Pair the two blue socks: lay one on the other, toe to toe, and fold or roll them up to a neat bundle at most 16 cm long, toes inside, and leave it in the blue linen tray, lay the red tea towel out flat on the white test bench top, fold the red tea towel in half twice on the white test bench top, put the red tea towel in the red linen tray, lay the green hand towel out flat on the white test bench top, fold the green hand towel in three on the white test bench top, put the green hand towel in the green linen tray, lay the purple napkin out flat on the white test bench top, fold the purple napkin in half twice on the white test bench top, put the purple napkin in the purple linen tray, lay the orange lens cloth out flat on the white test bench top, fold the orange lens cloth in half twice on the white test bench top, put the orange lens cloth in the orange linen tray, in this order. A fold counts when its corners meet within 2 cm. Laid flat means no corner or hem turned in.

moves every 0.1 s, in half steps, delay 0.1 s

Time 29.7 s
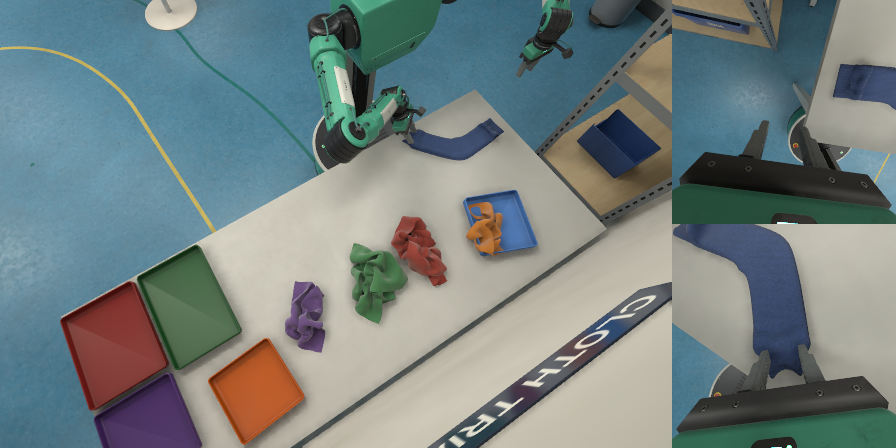C569 R569799458547587485470500405042e501709395 L671766507500600500415500447044e684714599

hold
R498500500
R498502500
R500502500
R500502500
R500504500
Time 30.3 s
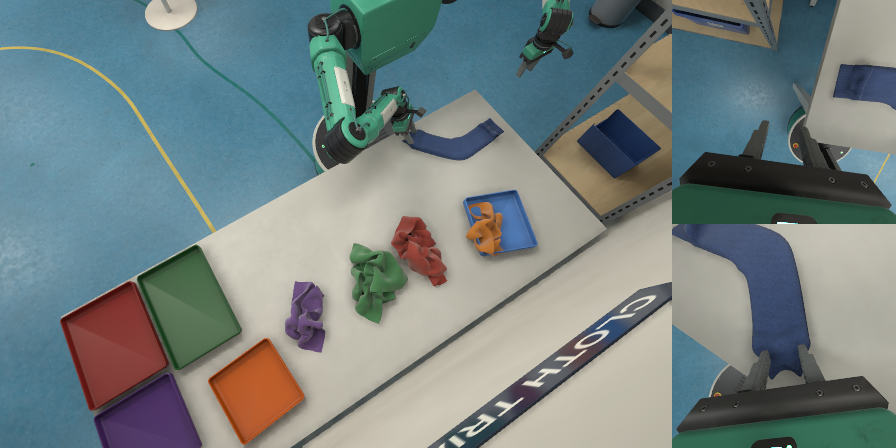C569 R570800458547587485470500405042e501710395 L671766507500600500415500447044e684714598

R500504500
R500502500
R500502500
R500504500
R500504500
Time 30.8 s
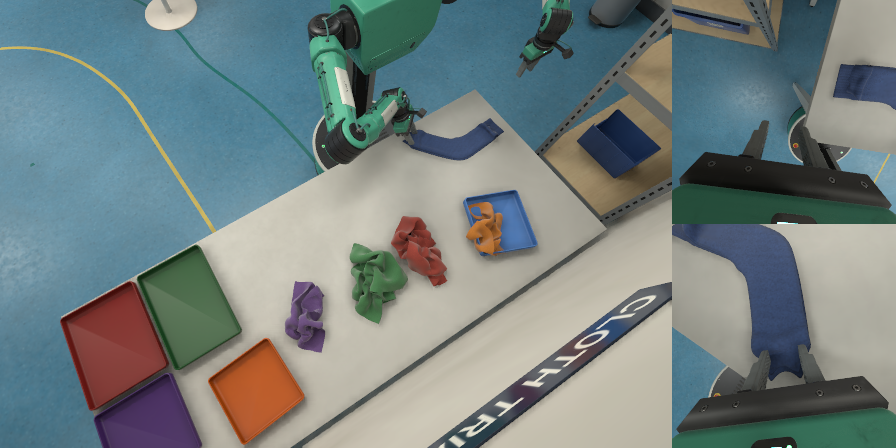C569 R570801457547587485470500405042e502711395 L671766507500600500415500447044e684714598

hold
hold
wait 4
R500502500498500500494
hold
hold
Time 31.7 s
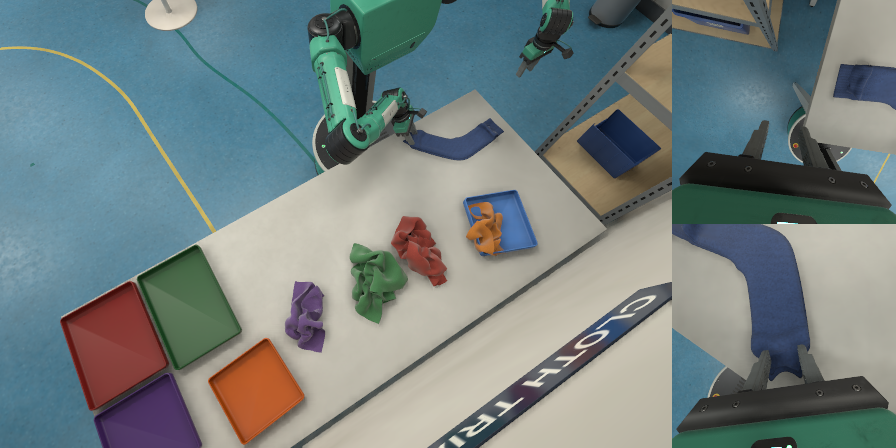C569 R571801458547587485470500405036e502711395 L670766507500600500415500447044e684714598

hold
R498502498500500500495 L498498500
hold
R500504500
hold
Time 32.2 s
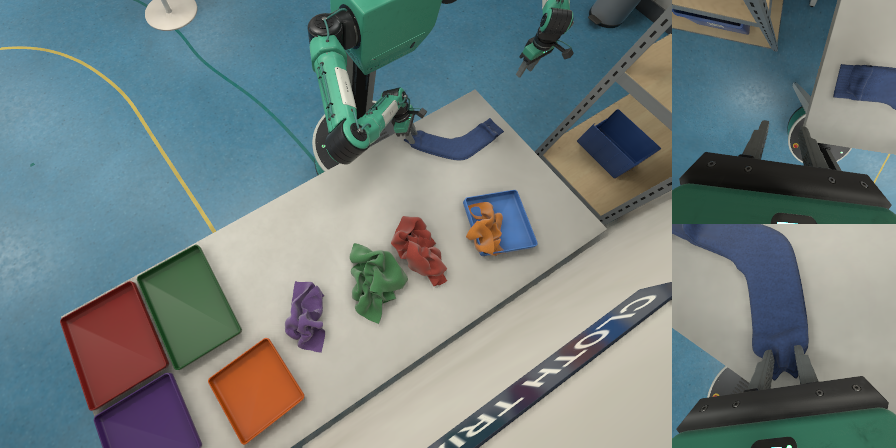C569 R571801457547587485470500405031e502711395 L671766507500600500415500447044e684714598

R498504498500500500495
hold
R498502498
hold
R498504498500500500494
hold
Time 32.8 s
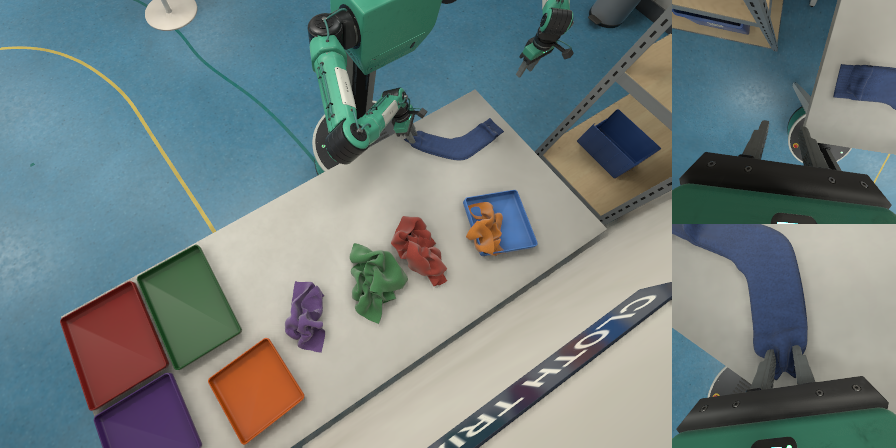C569 R571801457547587485470500405026e502711395 L671766507500600500415500447044e684714598

hold
hold
R498504500500502500495
hold
hold
